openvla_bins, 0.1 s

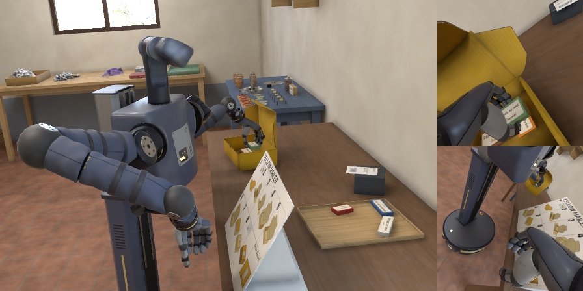R -74 275 1125, 6 95 30, 15 -31 94, 42, tips 15 18 124, 21 75 126, 4 75 125, -12 75 121, -28 78 109. L 160 -4 2065, 6 95 30, -97 13 -20, 40, tips 15 -18 124, 21 -73 125, 4 -73 125, -12 -72 122, -28 -69 109. Base. Camera 1517, -6 -95 -31

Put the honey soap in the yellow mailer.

128 128 128 128 128 128 111 128 128 128 128 128 128 128 128 128 128 128 128 128 128 128 129 138 132 128 128 128 66 128 128 128 128 128 128 128 128 128 128 128 128 128 128 128 128 128 128
